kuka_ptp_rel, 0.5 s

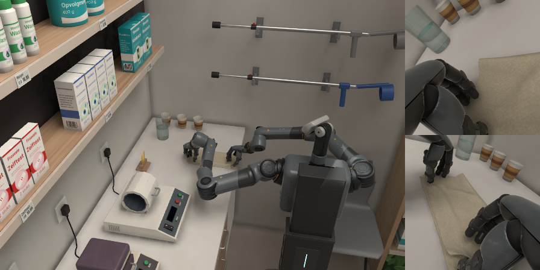R joints 106 -6 -82 64 -104 39 -117, 346 418 940, -15 31 -94, 70 71 12, 31, tips 16 22 124, 26 69 125, 6 70 125, -13 40 67. L joints -49 66 46 117 54 -65 44, 357 653 928, 1 2 -100, -73 -69 -2, 37, tips 17 -22 124, 26 -76 125, 6 -75 125, -13 -40 66. Torso joints 581. Camera -1418 227 2238, 83 17 -54, 20 -98 0

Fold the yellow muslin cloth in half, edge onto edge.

R: PTP_REL {A1 -0.81, A2 -0.60, A3 -0.05, A4 -1.50, A5 0.30, A6 -2.22, A7 -0.39}
R: GRIP(29.3)
L: PTP_REL {A1 -0.04, A2 -0.05, A3 0.12, A4 0.06, A5 0.03, A6 -0.06, A7 -0.04}
L: GRIP(49.0)
L: SET_thumb({thumb_x -0.5, thumb_y 2.2, thumb_z 0.5})
L: SET_index({index_x -0.2, index_y -1.1, index_z -0.1})
L: SET_middle({middle_x 0.0, middle_y 1.6, middle_z -0.2})
